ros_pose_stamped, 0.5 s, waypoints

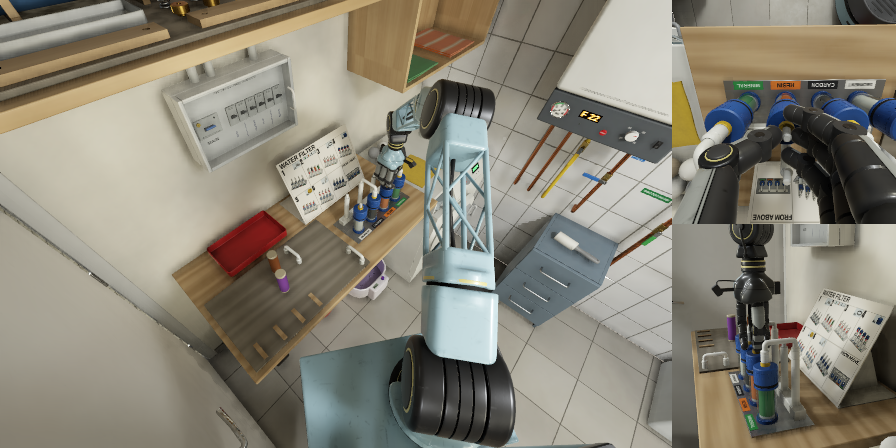R 880 -209 184, 0 0 -100, -53 85 0, 9, tips 0 -14 176, 30 8 178, 0 18 179, -30 8 178. Camera 14 189 1045, 61 -12 -78, -19 -98 0
pose: {position: {x: 0.8801, y: -0.2092, z: 0.1840}, orientation: {x: 0.276, y: -0.961, z: 0.002, w: 0.001}}
gripper: {position: 0.0090}
thumb: {thumb_x: 0.0000, thumb_y: -0.0140, thumb_z: 0.1758}
index: {index_x: 0.0303, index_y: 0.0076, index_z: 0.1776}
middle: {middle_x: 0.0000, middle_y: 0.0183, middle_z: 0.1786}
ring: {ring_x: -0.0303, ring_y: 0.0077, ring_z: 0.1776}

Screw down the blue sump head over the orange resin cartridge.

pose: {position: {x: 0.8798, y: -0.2120, z: 0.1838}, orientation: {x: 0.111, y: -0.994, z: 0.001, w: 0.002}}
gripper: {position: 0.0000}
thumb: {thumb_x: 0.0000, thumb_y: 0.0091, thumb_z: 0.1643}
index: {index_x: 0.0303, index_y: -0.0014, index_z: 0.1726}
middle: {middle_x: 0.0000, middle_y: 0.0004, middle_z: 0.1717}
ring: {ring_x: -0.0303, ring_y: -0.0013, ring_z: 0.1726}
